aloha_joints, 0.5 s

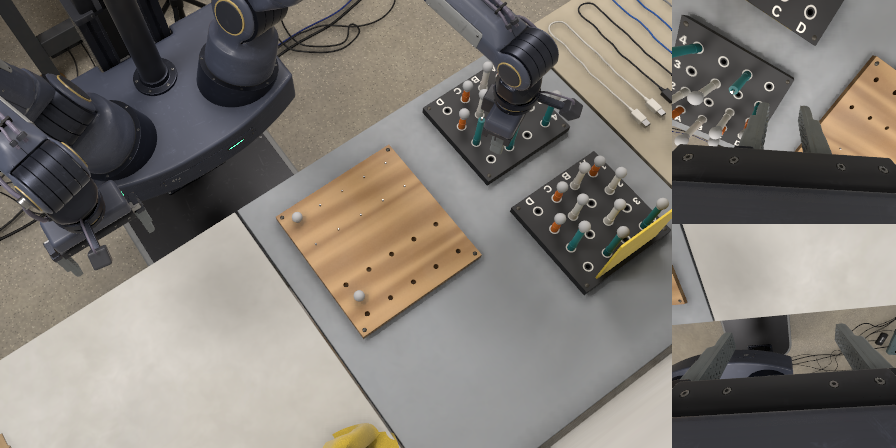R joints -11 4 4 94 -20 87 16, 385 -225 1060, 0 0 -100, 0 -100 0, 110. L joints 19 33 6 63 -24 80 15, 538 410 950, 0 1 -100, 43 -90 -1, 32. Torso joints 430. Base. Camera 939 -141 2063, -36 19 -92, 56 83 -5
[0.324, 0.575, 0.112, 1.098, -0.414, 1.402, 0.268, 0.29, -0.185, 0.072, 0.067, 1.643, -0.344, 1.521, 0.286, 1.00, 0.430, 0.000, 0.000, 0.000]

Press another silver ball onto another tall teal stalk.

[0.118, 0.631, 0.114, 1.227, -0.436, 1.305, 0.537, 0.29, -0.185, 0.072, 0.067, 1.644, -0.343, 1.520, 0.285, 1.00, 0.430, 0.000, 0.000, 0.000]
